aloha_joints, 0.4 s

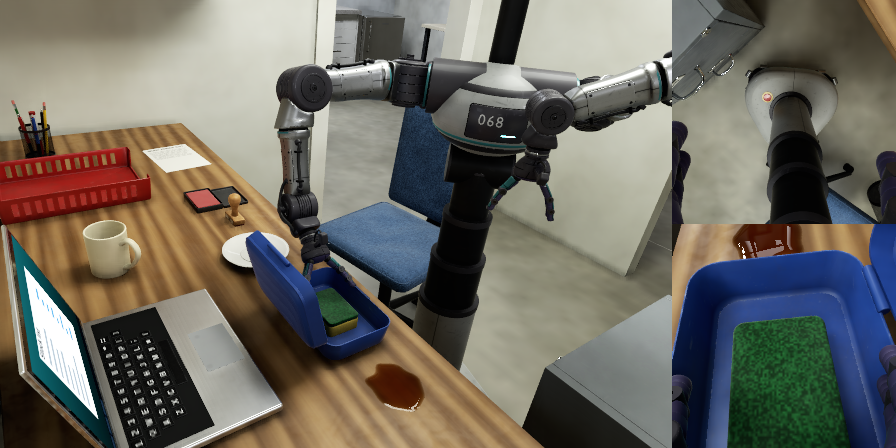R joints 99 50 9 94 -96 34 95, 345 -258 806, 56 53 -64, 69 -72 0, 83, tips 0 -50 96, 8 49 97, -8 49 97. L joints 122 23 64 120 111 66 -4, 261 52 987, 0 0 -100, 0 -100 0, 83, tips 0 50 96, 8 -49 97, -8 -49 97. Torso joints 346. Camera 1062 -138 1341, -87 -14 -48, -20 98 7
[2.124, 0.400, 1.121, 2.094, 1.936, 1.156, -0.071, 1.00, 0.000, 0.050, 0.096, 0.008, -0.049, 0.097, -0.008, -0.049, 0.097, 1.727, 0.866, 0.166, 1.638, -1.672, 0.593, 1.655, 1.00, 0.000, -0.050, 0.096, 0.008, 0.049, 0.097, -0.008, 0.049, 0.097, 0.346]

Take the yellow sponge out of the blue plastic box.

[2.121, 0.400, 1.121, 2.094, 1.932, 1.156, -0.070, 1.00, 0.000, 0.050, 0.096, 0.008, -0.049, 0.097, -0.008, -0.049, 0.097, 1.715, 0.855, 0.160, 1.619, -1.706, 0.616, 1.688, 1.00, 0.000, -0.050, 0.096, 0.008, 0.049, 0.097, -0.008, 0.049, 0.097, 0.347]
